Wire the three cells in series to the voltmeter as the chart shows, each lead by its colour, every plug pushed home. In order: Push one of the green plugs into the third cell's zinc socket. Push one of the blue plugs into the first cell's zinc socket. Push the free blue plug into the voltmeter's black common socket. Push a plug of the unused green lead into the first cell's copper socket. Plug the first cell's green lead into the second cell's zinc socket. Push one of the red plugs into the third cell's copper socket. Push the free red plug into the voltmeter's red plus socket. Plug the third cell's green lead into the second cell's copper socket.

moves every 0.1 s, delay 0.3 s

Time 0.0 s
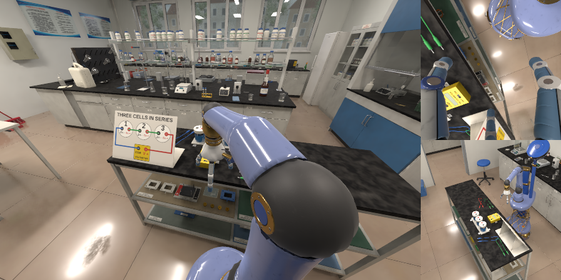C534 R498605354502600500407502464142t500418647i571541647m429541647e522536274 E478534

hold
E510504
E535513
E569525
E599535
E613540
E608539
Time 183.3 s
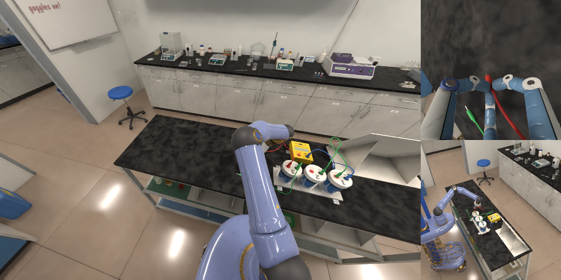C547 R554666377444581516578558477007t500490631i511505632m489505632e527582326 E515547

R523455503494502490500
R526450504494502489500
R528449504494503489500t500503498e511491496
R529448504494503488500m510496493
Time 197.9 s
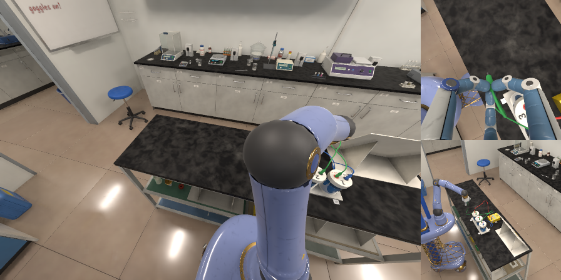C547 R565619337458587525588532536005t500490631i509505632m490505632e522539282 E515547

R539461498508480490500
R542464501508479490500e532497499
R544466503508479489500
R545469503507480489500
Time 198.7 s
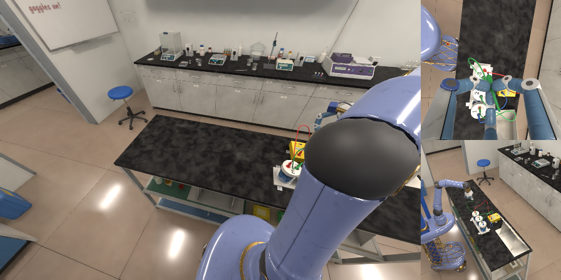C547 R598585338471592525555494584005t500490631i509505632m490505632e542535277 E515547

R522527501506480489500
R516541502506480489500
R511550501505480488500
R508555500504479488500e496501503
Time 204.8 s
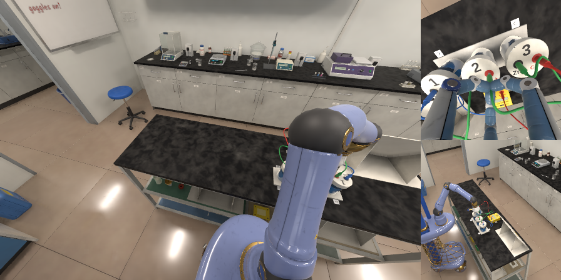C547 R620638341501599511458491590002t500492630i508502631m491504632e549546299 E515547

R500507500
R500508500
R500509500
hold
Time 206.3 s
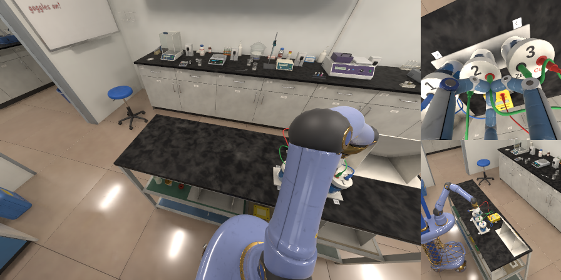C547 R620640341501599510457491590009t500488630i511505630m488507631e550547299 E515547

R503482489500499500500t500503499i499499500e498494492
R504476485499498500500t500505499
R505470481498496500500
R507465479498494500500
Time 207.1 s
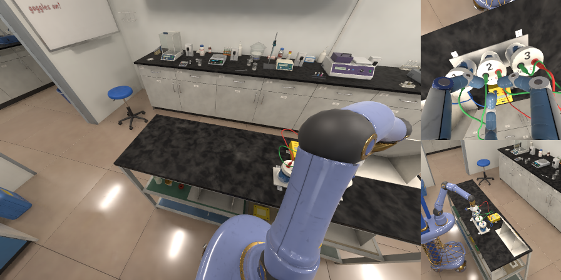C547 R623625331501600509453493588026t500479633i518510633m482511633e549541290 E515547

R504464485497492500500
R503471488497494500500
R502480492498495500500
R501487495498497500500
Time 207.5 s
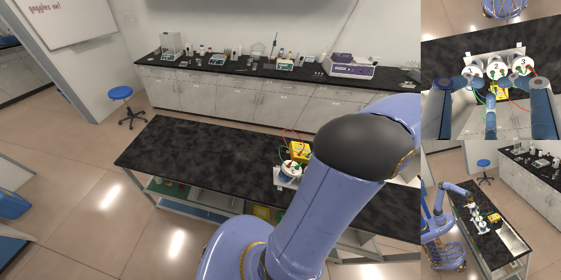C547 R625607322501600505442497581026t500479633i518510633m482511633e550537282 E515547

R500493498
R500498500
hold
hold
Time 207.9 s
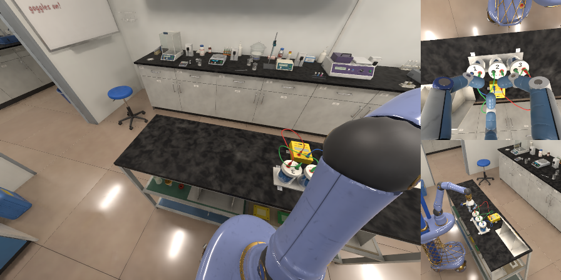C547 R626597318501600502436499577026t500479633i518510633m482511633e551536279 E515547

hold
hold
hold
hold
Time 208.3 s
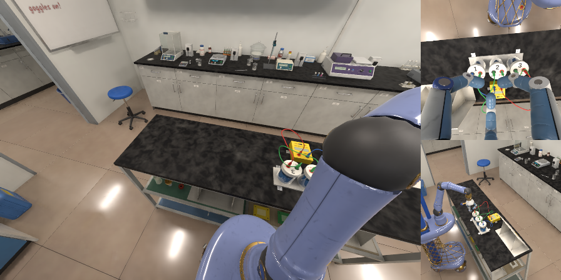C547 R626597318501600501436500577026t500479633i518510633m482511633e551536280 E515547

hold
hold
hold
hold
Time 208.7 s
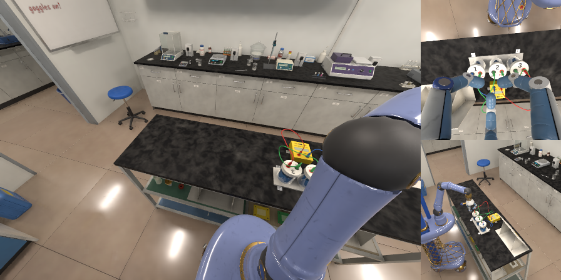C547 R626597318501600501436500577026t500479633i518510633m482511633e551536280 E515547

done
